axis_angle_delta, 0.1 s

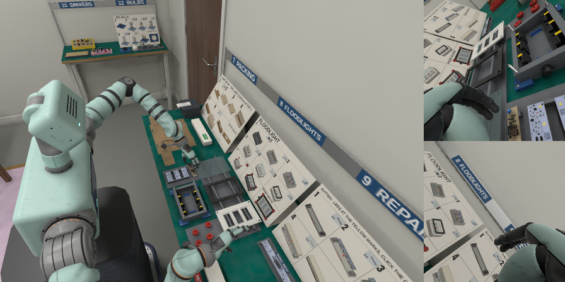R 506 -294 172, 77 0 -64, 63 17 75, 81, tips 13 -10 103, 18 89 104, 3 90 105. L 492 179 53, 4 -1 -100, -53 85 -3, 52, tips 13 -7 105, 18 -72 105, 3 -72 106. Base. Camera 268 -573 920, 30 68 -67, 93 -38 4

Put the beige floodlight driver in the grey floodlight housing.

right position: 0.0 0.0 0.0; rotation: 0.70 0.20 0.69 0.1; thumb: 0.0 0.0 0.0; index: 0.0 0.0 0.0; middle: 0.0 0.0 0.0
left position: -0.1 0.2 -0.1; rotation: 0.11 0.27 -0.96 9.4; gripper: 6.0; thumb: 0.0 0.2 0.0; index: 0.0 -0.3 0.0; middle: 0.0 -0.3 0.0
base: 0.0 0.0 0.0
